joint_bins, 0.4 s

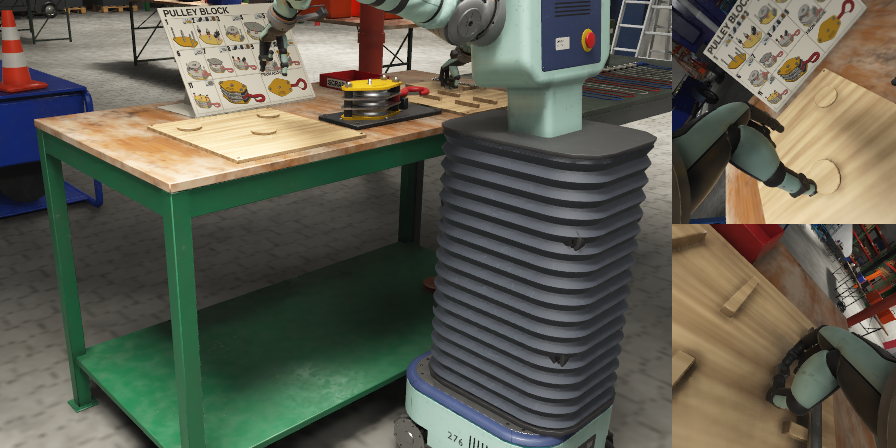R joints 40 65 -34 95 64 -75 70, 568 -376 858, 0 0 -100, 98 -22 0, 6, tips 14 27 90, 15 53 91, 5 36 57. L joints 26 108 -22 121 94 -56 58, 453 391 1003, -1 0 -100, -100 0 1, 48, tips 13 2 105, 12 -81 106, 5 -37 62. Torso joints 231. Base. Camera -872 1376 1248, 70 -62 -35, -66 -75 1

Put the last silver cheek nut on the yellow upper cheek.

130 130 129 129 132 125 128 0 129 130 128 129 127 128 128 129 126 128 128 128 128 128 128 128 152 128 128 128 128 128 128 128 128 128 128 128 128 128
